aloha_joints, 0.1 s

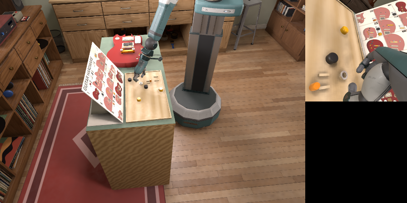R joints 34 74 75 -7 -15, 614 -372 894, -6 -15 -99, 92 -38 0, 17, tips 17 25 106, 17 69 107, 6 44 75. Torso joints 844. Base. Camera 1562 -25 1728, -67 -19 -72, -25 97 -2
[0.599, 1.290, 1.306, -0.116, -0.259, 0.18, 0.017, 0.025, 0.106, 0.017, 0.069, 0.107, 0.006, 0.044, 0.075, 0.844, 0.000, 0.000, 0.000]

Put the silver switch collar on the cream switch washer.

[0.597, 1.296, 1.298, -0.117, -0.260, 0.18, 0.017, 0.025, 0.106, 0.017, 0.069, 0.107, 0.006, 0.044, 0.075, 0.844, 0.000, 0.000, 0.000]
